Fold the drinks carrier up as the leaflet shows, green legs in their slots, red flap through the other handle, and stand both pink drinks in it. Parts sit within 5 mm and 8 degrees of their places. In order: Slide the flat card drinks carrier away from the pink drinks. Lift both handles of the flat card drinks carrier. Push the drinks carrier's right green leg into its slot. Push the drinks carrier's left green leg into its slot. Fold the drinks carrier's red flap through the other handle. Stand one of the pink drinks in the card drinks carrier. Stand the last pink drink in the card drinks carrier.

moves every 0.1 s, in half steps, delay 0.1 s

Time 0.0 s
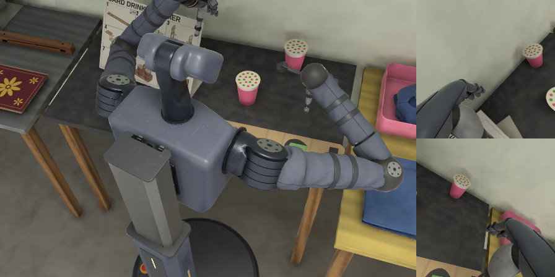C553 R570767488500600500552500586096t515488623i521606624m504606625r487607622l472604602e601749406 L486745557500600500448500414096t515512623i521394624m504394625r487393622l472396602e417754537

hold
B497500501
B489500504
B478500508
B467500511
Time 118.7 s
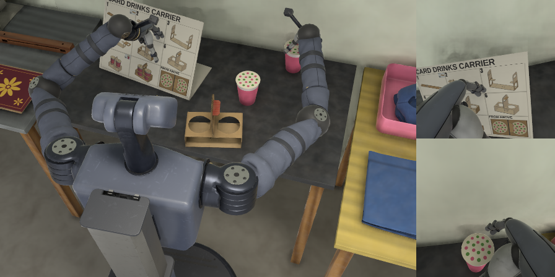C553 R570780567467587535573500568096t515488623i524606624m507607625r490540566l478539560e561751452 L443763548534594498495500400096t515512623i524394624m506394625r490460566l478461560e359752492

R515500510502506500500
hold
hold
R500500500
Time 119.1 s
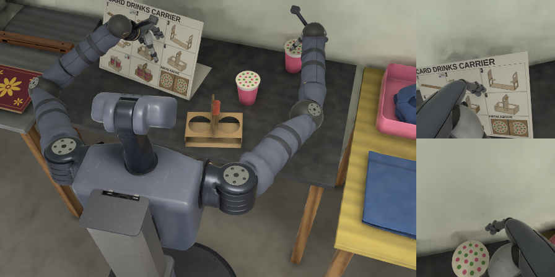C553 R574780569468587538576500565096t515488623i524606624m507607625r490540566l478539560e557750456 L443763548534594498495500400096t515512623i524394624m506394625r490460566l478461560e359752492

hold
hold
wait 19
R495524509
R490550515
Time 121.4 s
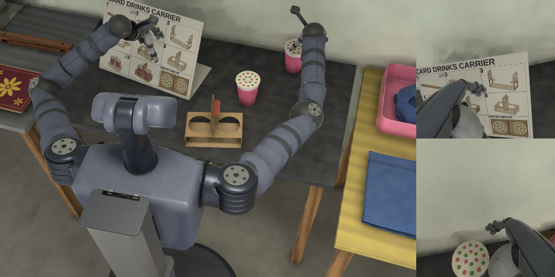C553 R574781570468587538576500565096t515488623i524606624m507607625r490540566l478539560e557750456 L443763548534594498495500400096t515512623i524394624m506394625r490460566l478461560e359752492

R486556518
R486548518
R488544516
R487538512
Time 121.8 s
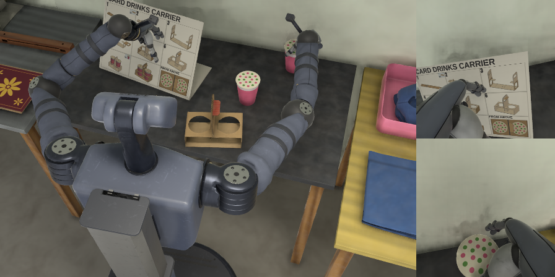C553 R571792574468587538576500565096t515488623i524606624m507606625r490540566l478539560e552754460 L443763548534594498495500400096t515512623i524394624m506394625r490460566l478461560e359752492

R493522507
hold
hold
Rr500501500
hold
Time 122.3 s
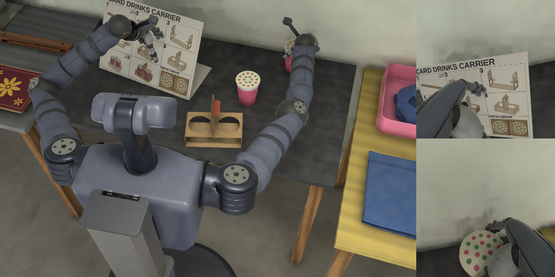C553 R570796575468587538576500565096t515488623i524606624m507606625r490540565l478539560e548755462 L443763548534594498495500400096t515512623i524394624m506394625r490460566l478461560e359752492

Rr500501501
hold
hold
hold
Rr501500501
hold
hold
Rr500500501
hold
hold
hold
Rr499499501
hold
hold
Rr500500501
hold
hold
hold
Rr500501501
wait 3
Rt500508501i500494501m500496500
Rt500509501i500490501m500495500r499500500
Rt500508501m500495500r500500499
Rt500506500i500494500m500494500r501500500
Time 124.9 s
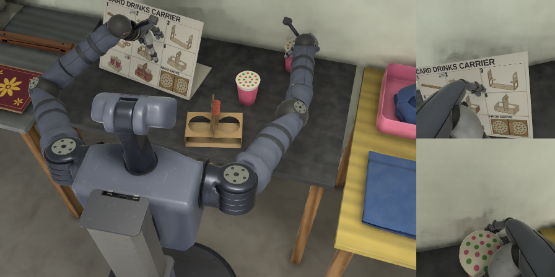C553 R570796575468587538576499565096t515492624i524602625m507604625r490540566l478539560e548755462 L443763548534594498495500400096t515512623i524394624m506394625r490460566l478461560e359752492

Rt500506500i500494500m500494500r501500500
Rt500506500i500494500m500495500r500500501
R498502500t500501500i500493500m500495500
Ri500499500m500495500
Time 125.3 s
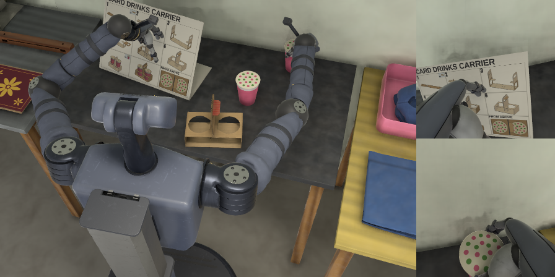C553 R570796575468587538576500565079t515500624i524593625m506596625r490540566l478539560e548755462 L443763548534594498495500400096t515512623i524394624m506394625r490460566l478461560e359752492

Rm500495500
Rm500495500
Rm500495500
Rt500509501i499494501m500497500r500500499l501500499
Rt501518501i499490501m500493500r500500497l501500497
Rt501526499i499486500m500489499
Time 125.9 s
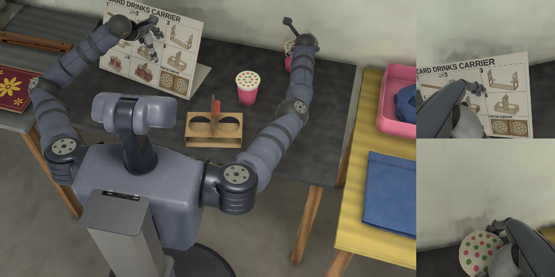C553 R570796575468587538576500565076t515500624i524592625m506591625r490540565l479539559e548755462 L443763548534594498495500400096t515512623i524394624m506394625r490460566l478461560e359752492

Rr500500497
Rt501524499r500500497l500500498
Rl501500498
R498480500r500500497l501501498
R496452499r500500497l500501498
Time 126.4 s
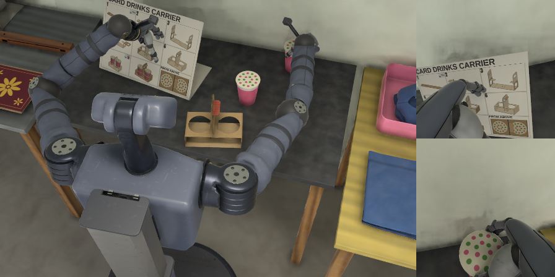C553 R570796575468587538576500565075t515502624i524592625m506591625r490540561l479540555e548755462 L443763548534594498495500400096t515512623i524394624m506394625r490460566l478461560e359752492

R495420493
R492404485r500501497l500500498
R489406477e534466481
R484414474500498502500i499488501m500488499l500501498e533470477
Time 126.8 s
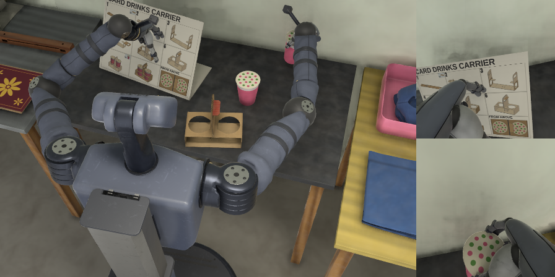C553 R568780573468587538576500565074t514502624i524590625m506591625r490541558l479540553e553751459 L443763548534594498495500400096t515512623i524394624m506394625r490460566l478461560e359752492

R482436458500492502500e547486459
R478456438503484504500i499490501m500487499r499501499e561504445
R475474421503480506500e567516428
R474480411503478506500e564514423
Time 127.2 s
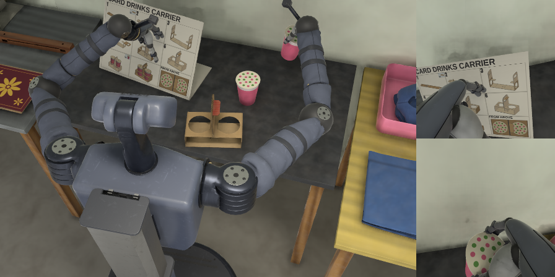C553 R563768563464586537571500570073t514502624i524589626m506592625r490542556l478542551e563748451 L443763548534594498495500400096t515512623i524394624m506394625r490460566l478461560e359752492

R472482409501476506500
R470484409501476508500
R468486410501476508500
R467488408503476508500
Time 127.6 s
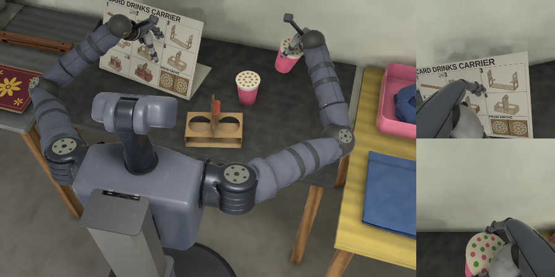C553 R557765543455584531559501581073t514502624i524589626m506592625r490542556l478542551e576751434 L443763548534594498495500400096t515512623i524394624m506394625r490460566l478461560e359752492

R466492412503476506500
R461496421503476506500
R450506432501478506500e518498443
R439516440501478506500e514500452
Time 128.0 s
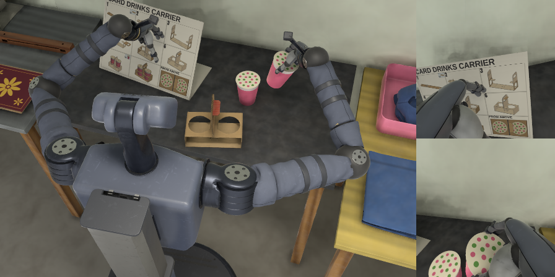C553 R548764524447581525544501590073t514502624i524589626m506592625r490542556l478542551e582752418 L443763548534594498495500400096t515512623i524394624m506394625r490460566l478461560e359752492

R432522445501478508500e509502462
R426524445503480508500
R426526445503480506500t503523500r500501500
R428524445503478506500
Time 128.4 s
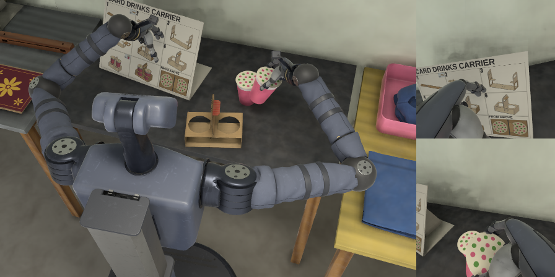C553 R532770512440578518530501595073t514502624i524589626m506592625r490542556l478542551e585752408 L443763548534594498495500400096t515512623i524394624m506394625r490460566l478461560e359752492

R430522447503478506500
R430522447501480506500
R428522447501480504500
R428520447503480506500
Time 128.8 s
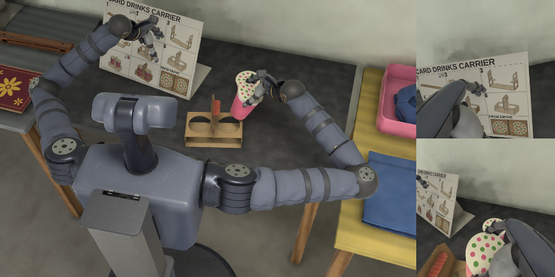C553 R517775500436576509515501599073t514502624i524589626m506592625r490543556l478542551e585754403 L443763548534594498495500400096t515512623i524394624m506394625r490460566l478461560e359752492

R450512462503486504500
R482504484500494502500
hold
hold
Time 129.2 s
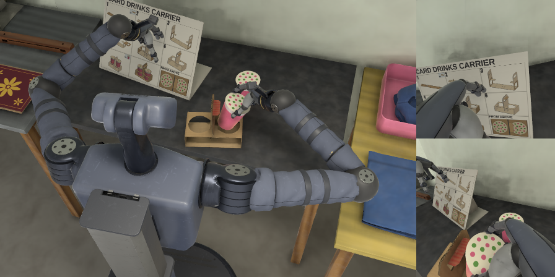C553 R508778493433574505506500600073t515502624i524589626m506592625r490543556l478542551e585755402 L443763548534594498495500400096t515512623i524394624m506394625r490460566l478461560e359752492

R500498500
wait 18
Ri498490499m501487499
hold
hold
